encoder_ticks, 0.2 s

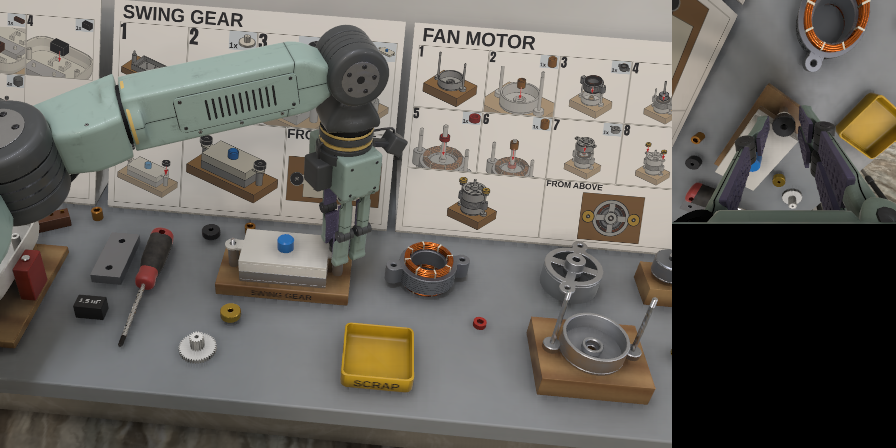R joints 15 102 88 63 80 97 -15, 659 -468 79, 0 0 -100, -90 -43 0, 34. Torso joints 578. Camera -65 -363 686, 78 -11 -62, -10 -99 5
2220,3209,3046,2764,2961,3157,1882,34,578

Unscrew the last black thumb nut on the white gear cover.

2220,3202,3034,2764,2973,3165,2227,34,578
